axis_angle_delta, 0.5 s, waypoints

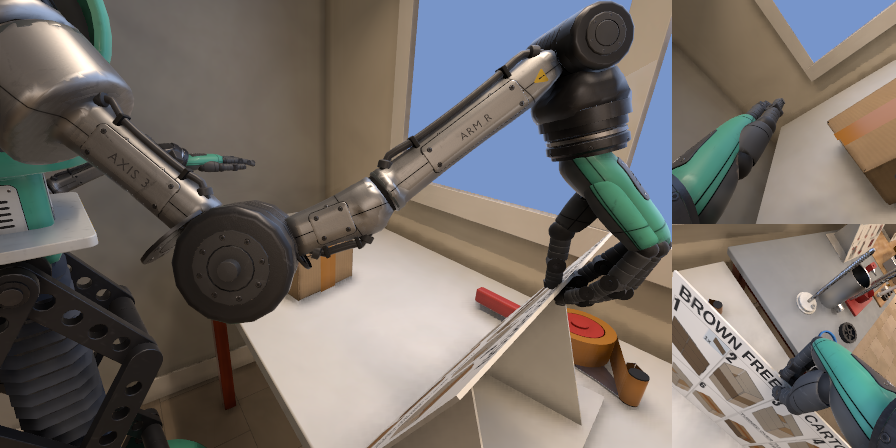R 420 -568 258, -7 30 -95, 22 -93 -31, 0, tips 16 37 124, 20 51 126, 4 50 123, -12 47 122, -27 50 109. L 398 234 201, 45 2 -89, -89 -5 -45, 30, tips 55 -104 74, 27 -143 96, 5 -154 102, -18 -145 97, -40 -123 85. Base. Camera 40 -648 435, 61 72 -34, 76 -64 1

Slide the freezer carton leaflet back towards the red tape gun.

right position: 2.8 5.3 0.1; rotation: 0.00 0.01 1.00 21.4; thumb: 0.0 2.1 -0.8; index: -0.1 -1.3 -0.5; middle: 0.0 -0.1 0.0; ring: 0.0 -0.1 -0.1; little: 0.0 0.0 0.0
left position: 0.0 0.0 0.0; gripper: 3.0; thumb: 0.0 0.0 0.0; index: 0.0 -0.1 0.0; ring: 0.0 0.0 0.0; little: 0.0 -0.1 -0.1
base: 0.0 0.0 0.0
